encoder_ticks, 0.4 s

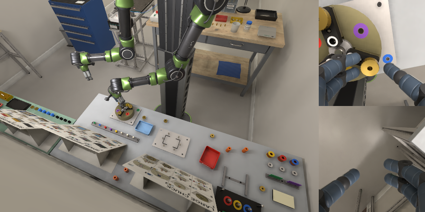R joints 51 1 92 -39 -85 -101, 276 -579 962, -1 0 -100, 64 77 0, 34, tips 0 -26 146, 12 25 147, -12 25 146. L joints -51 13 74 34 -62 121, 359 -211 944, 0 -1 -100, -17 -99 1, 32, tips 0 25 145, 12 -24 146, -12 -24 146. Torso joints 838. Base. Camera 762 405 1808, -48 -32 -81, -50 86 -4
2634,2057,3098,1601,1080,896,34,0,-26,146,12,25,147,-12,25,146,1468,2196,2888,2433,1344,3430,32,0,25,145,12,-24,146,-12,-24,146,838,0,0,2048

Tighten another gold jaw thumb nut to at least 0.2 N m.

2634,2057,3099,1601,1080,896,34,0,-27,146,12,25,146,-12,24,146,1468,2195,2886,2434,1345,3426,32,0,25,145,12,-24,146,-12,-24,146,838,0,0,2048
